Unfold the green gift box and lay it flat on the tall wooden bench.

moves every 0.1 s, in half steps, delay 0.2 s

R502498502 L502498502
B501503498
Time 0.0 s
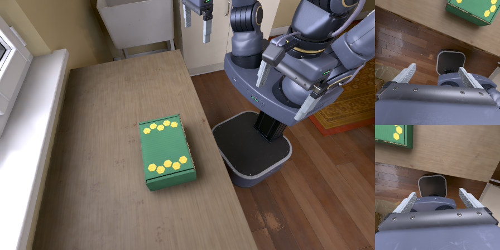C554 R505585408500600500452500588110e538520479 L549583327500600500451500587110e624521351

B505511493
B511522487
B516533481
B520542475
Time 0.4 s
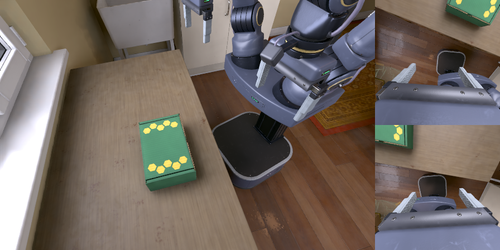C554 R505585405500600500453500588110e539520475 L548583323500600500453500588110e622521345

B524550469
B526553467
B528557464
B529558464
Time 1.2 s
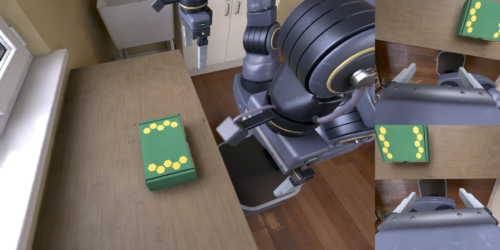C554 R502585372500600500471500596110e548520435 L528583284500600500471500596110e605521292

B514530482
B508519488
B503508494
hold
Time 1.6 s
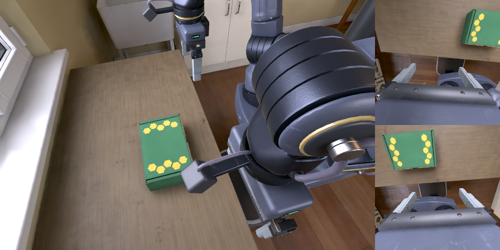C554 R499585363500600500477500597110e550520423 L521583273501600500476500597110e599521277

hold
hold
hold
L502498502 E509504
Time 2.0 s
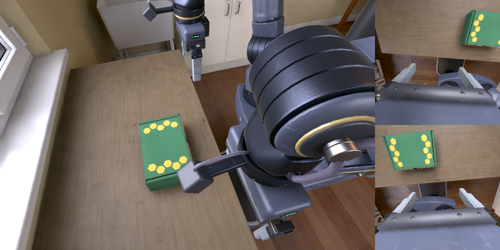C554 R499585364500600500477500597110e550520423 L520583274500600500476500597110e598521277

R503498504 E532513
E561526
E581534
E579534
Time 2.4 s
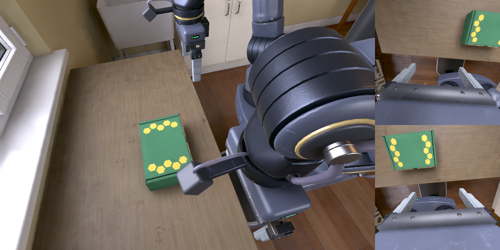C554 R499585364500600500477500597110e550520423 L520583274500600500476500597110e598521277

E557524
hold
hold
hold
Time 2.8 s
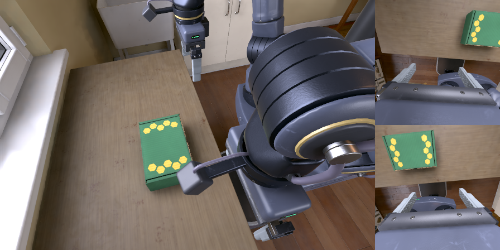C554 R499585364500600500477500597110e550520423 L520583274500600500476500597110e599521277

hold
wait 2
R502506498499500504500 L490504506502508502500
R501514496501498506500 L481510510503514505500
R499520494500498508500 L474514515503518505500
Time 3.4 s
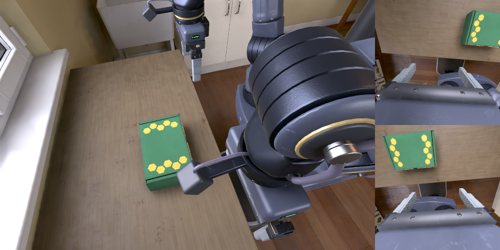C554 R499585364500600500477500597110e550520423 L520583274500600500477500597110e598521277

R499522494500498508500 L474516515503520507500
R501522494502498509500 L471518518505522507500
R501524494502496511500 L469518520505524507500
R499526494499496512500 L469520520504526509500
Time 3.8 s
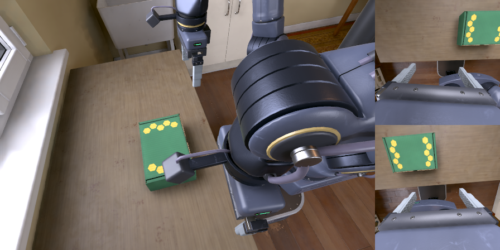C554 R499590362494600500475498597110e550520423 L514587277496600503491497600110e594521277

R499528494499496512500 L469524520504528509500
R502530492501496513500 L469524520504528509500
R500532490501498513500 L467526521506530510500
R498532489501498513500 L468526522506530510500
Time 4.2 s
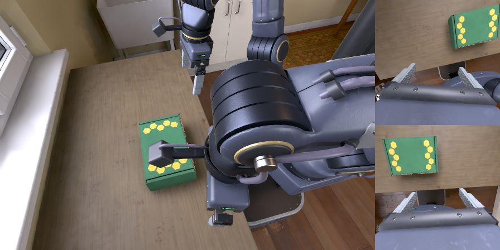C554 R498596361485599501473495596110e550520423 L507592281492599507512494599110e588521276

R500532490501496515500 L468528524506532510500
R500536492501496515500 L470530524506532510500
R497538493501496515500 L470532522506532510500
R498536491501496515500 L470532522506534510500
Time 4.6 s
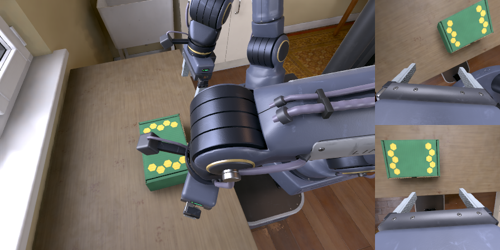C554 R498603358475597501471492595110e549519421 L499598285488598514535491593110e582521275

R500534490501496515500 L472530522506534512500
R500534490501496515500 L475532521508532512500
R498532491501496515500 L477534519508532510500
R498530491501496515500 L480532518506532510500
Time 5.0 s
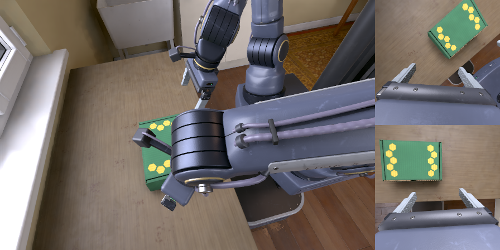C554 R497612356465594501470488594110e546519417 L493605290485596522558490581110e574523273

R500532492501496515500 L480532518506532510500
R500532490501496513500 L481534518506530510500
R498530489501496513500 L483534519504530509500
R498530489501496513500 L488534518504530509500
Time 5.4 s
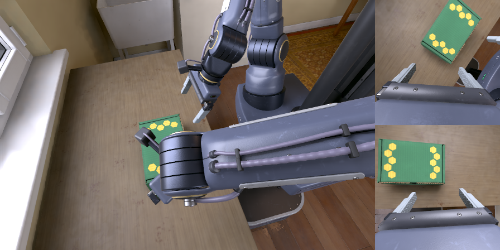C554 R497619354455589501468483593110e543519412 L488613294485594531576491564110e567527270

R500530492501496513500 L490534516506528510500
R500526492501496513500 L491532512506526510500
R500524492500498510500 L493530513505524507500
R499522494500498510500 L493526513503522507500
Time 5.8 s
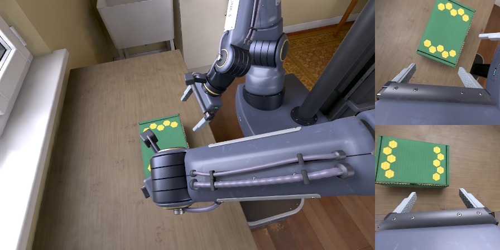C554 R496626352447585500467479592110e540520403 L484621297486592538589495545110e561531267

R501520494500498510500 L493522513503520507500
R501518494500498508500 L496520509503518505500
R501516496501498506500 L500520508503516505500
R500508498
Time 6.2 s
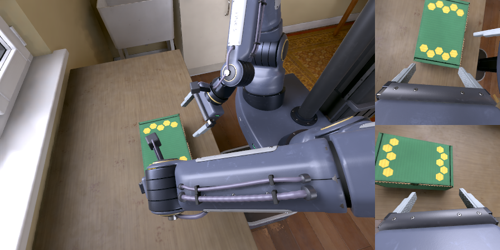C554 R496631350441581499468477592110e537521396 L483627299488590542596498529110e556535264

R502502500
L502498500
L502500500500500500500
hold
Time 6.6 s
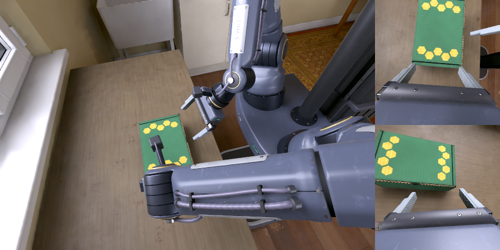C554 R496633349439580499468476592110e537522394 L482629300489589544597500524110e555536263

hold
hold
R502498502 L502496502
R501498504
hold
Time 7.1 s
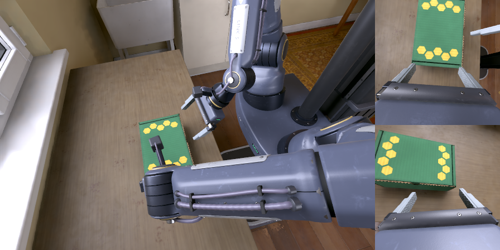C554 R496632349439580499467476591110e537522394 L483629300489589544597500524110e555536263

hold
hold
R498498500 L502504502
R494498499 L501510504
R492498500 L502512502
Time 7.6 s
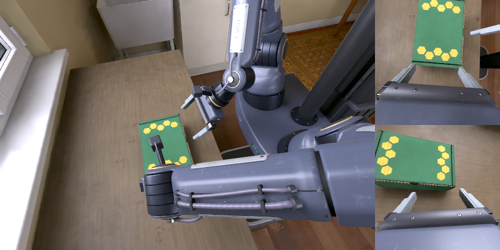C554 R495632349439580499467476591110e537522394 L482629300489589544597500524110e555536263

R492498500 L500510502
R492496500 L500510502
R494498499 L502508502
R494498499 L502508502
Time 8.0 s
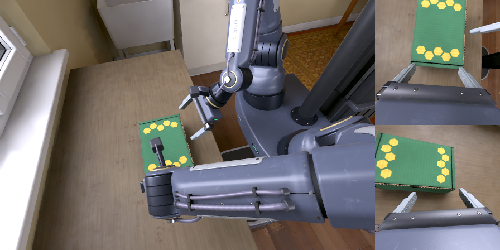C554 R493632349440580499467476591110e536522395 L482632301489589544597500524110e553537263

R494498499 L502506502
R496498501 L502506502
R498498502 L502506502
hold
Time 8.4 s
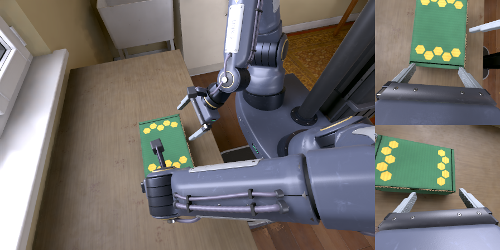C554 R492632349440580499467476591110e536522394 L482634301489589544597500524110e552538263

hold
hold
R498500500 L502502502
R496502499 L502504502
R494502499 L502506502
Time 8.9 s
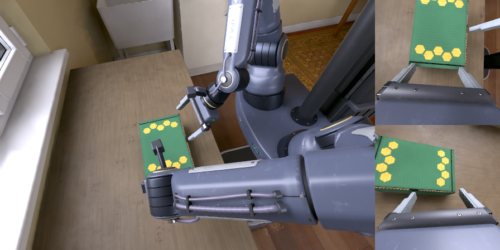C554 R491632348439580499467476591110e535522394 L482634301489589544597500524110e552538263

R494500501
R494500501 L502508500
R494500499
R494498499
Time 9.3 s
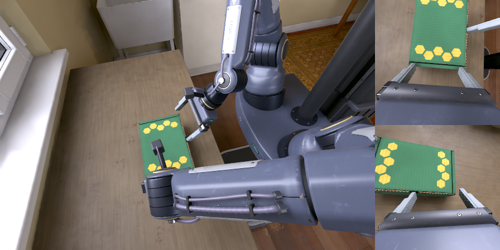C554 R490632348440580499467476591110e535523394 L482634301489589544597500524110e552538263

R494496501
hold
hold
hold
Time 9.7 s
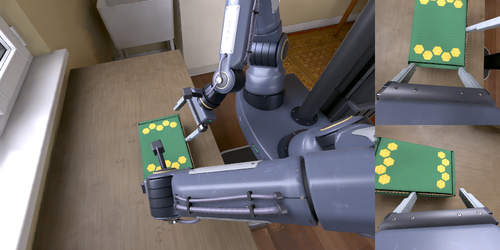C554 R489632348440580499467476591110e534523394 L482634301489589544597500524110e552538262

R498498500500500500500
R498496500500500498500
R498492500501500496500
R498490500501502496500
R500490500501502494500
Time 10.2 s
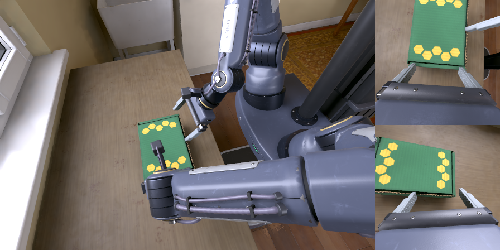C554 R488632348441581499466476591110e534523395 L482634301489589544597500524110e552538262

R502488500502500492500
R500486500502500490500
R498486500502500490500
R498484500503500488500
